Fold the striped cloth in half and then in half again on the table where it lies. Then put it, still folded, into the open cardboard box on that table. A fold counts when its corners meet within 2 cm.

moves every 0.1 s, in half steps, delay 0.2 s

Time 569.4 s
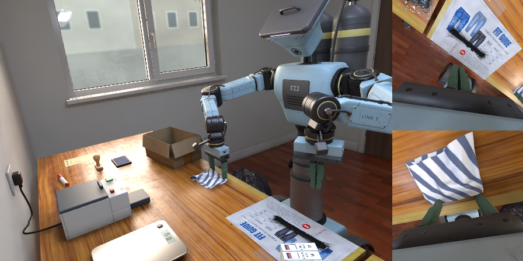C517 R512625498500600498449502586077e514557572 L572594409500600500417500555003e645557415

R500484500
R502468499502498501490
R497458495502498501490
R491458488502498499463
R479470477
R473484470
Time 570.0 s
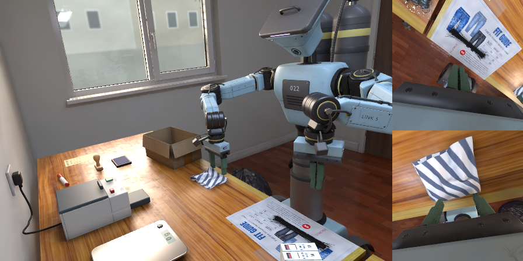C517 R511620498500600500449500586068e514554572 L572594409500600500417500555003e645557415

R482494480
hold
hold
hold
hold
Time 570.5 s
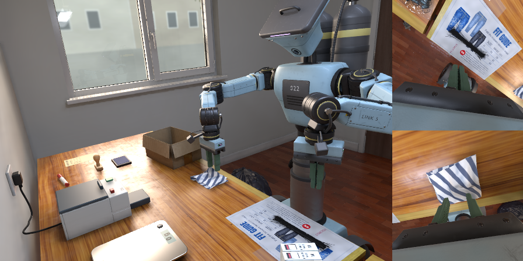C517 R507615493500600500448500585040e515552567 L572594409500600500417500555003e645557415

R497508526500504500509
R494518547500506500510
R496524540
R499526519500502500500 L500500500
R500528506
R501528502
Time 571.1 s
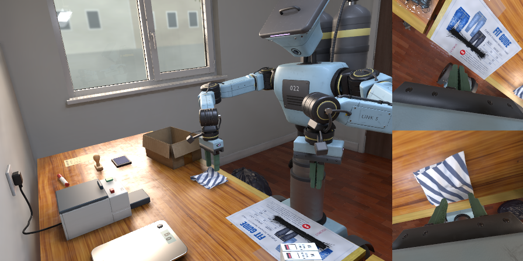C517 R506619500500600500450500587050e513553573 L572594409500600500417500555003e645557415

R500516500
hold
R500500500
hold
R500502500
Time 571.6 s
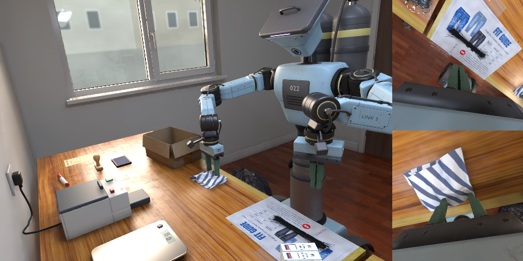C517 R506624500500600500451500587050e513556574 L572594409500600500417500555003e645557415

R501508498
R501514498498500501500
R500512500
R500508500500500500511
R503508497
R504508493500500500521
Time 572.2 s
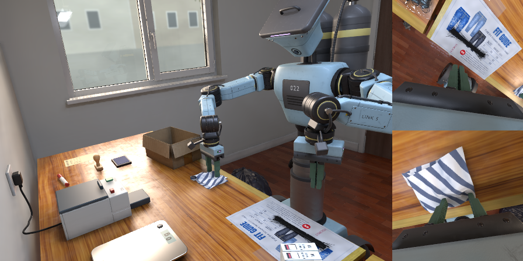C517 R506625500500600499451501587050e513556574 L572594409500600500417500555003e645557415

R506506490
R508506490500500500531
R508506490
R506506490499500498528
R506506490
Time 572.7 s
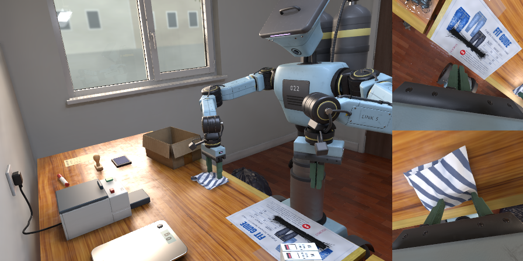C517 R508625498499600499451500587071e514556572 L572594408500600500417500555003e645557415

R508506490500500500510
R508506490
R506506490
hold
hold
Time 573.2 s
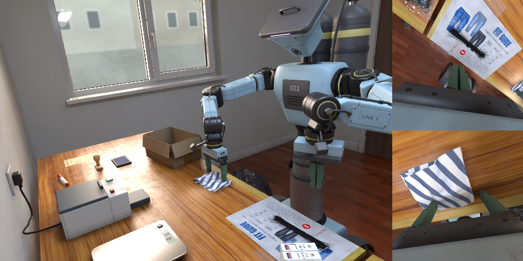C517 R509625495500600498451501587101e515557569 L572594409500600500417500555003e645557415

hold
R500486500504500501500
R502472501506500500485
R513472501502500499500
R523482502495498497472
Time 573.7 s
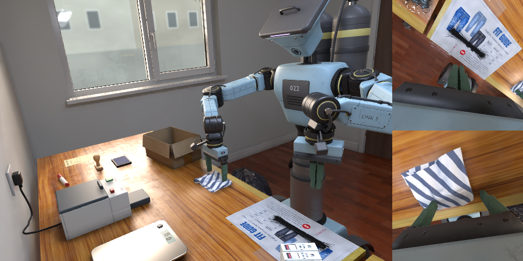C517 R510623494500600500451500587101e515556568 L572594409500600500417500555003e645557415

R531488500490496494500
R533494499490496494491
R523510500495496495500
R508520500
R498520499
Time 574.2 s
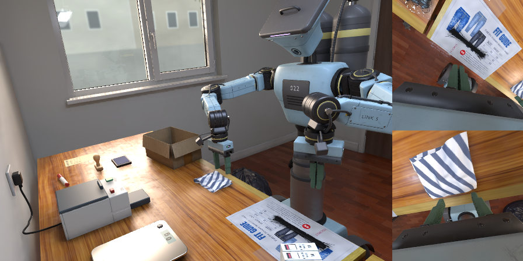C517 R517620495503600494449507586063e514555572 L572594409500600500417500555003e645557415

R493512496
R490506494
R490502494500500500503
R493500496
R498500499500500500496
